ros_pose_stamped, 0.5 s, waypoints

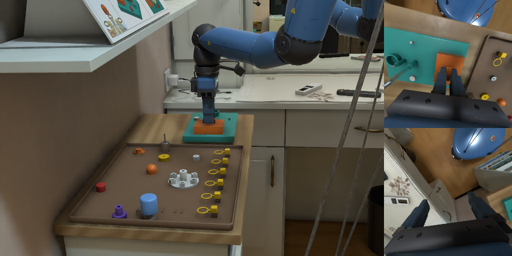R 334 -391 157, 0 0 -100, 0 100 0, 94. L 468 33 64, -1 1 -100, -35 94 1, 14. Base. Camera -92 1110 481, 47 -81 -34, -87 -48 -5
right_pose: {position: {x: 0.3341, y: -0.3907, z: 0.1567}, orientation: {x: 0.000, y: -1.000, z: 0.000, w: 0.000}}
right_gripper: {position: 0.0940}
left_pose: {position: {x: 0.4684, y: 0.0326, z: 0.0643}, orientation: {x: 0.178, y: -0.984, z: -0.003, w: 0.002}}
left_gripper: {position: 0.0139}
base: {forward: 0.0000, left: 0.0000, turn_left: 0.000}

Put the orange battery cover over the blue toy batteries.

right_pose: {position: {x: 0.3346, y: -0.3907, z: 0.1570}, orientation: {x: 0.000, y: -1.000, z: 0.000, w: 0.000}}
left_pose: {position: {x: 0.4671, y: 0.0642, z: 0.0816}, orientation: {x: 0.177, y: -0.984, z: 0.001, w: 0.002}}
left_gripper: {position: 0.0398}
base: {forward: 0.0002, left: -0.0001, turn_left: 0.000}
